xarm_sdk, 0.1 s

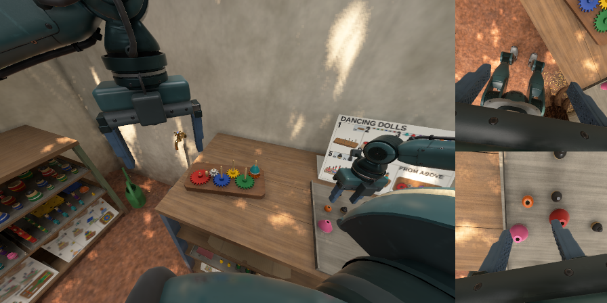R 234 -501 113, 0 0 -100, -45 -90 0, 57. L 352 -14 377, 0 0 -100, 0 -100 0, 110. Base. Camera 109 -33 549, 72 -30 -62, -39 -92 0
right.set_servo_cartesian([234.0, -501.4, 113.0, -179.8, -0.1, -26.4])
right.set_gripper_position(439)
left.set_servo_cartesian([352.1, -14.1, 376.6, 180.0, 0.0, 0.0])
left.set_gripper_position(850)
base.move(0.0, 0.0, 0.0)

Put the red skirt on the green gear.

right.set_servo_cartesian([202.3, -522.8, 105.0, -179.9, 0.0, -27.3])
left.set_servo_cartesian([352.1, -14.1, 376.5, 180.0, 0.0, 0.0])
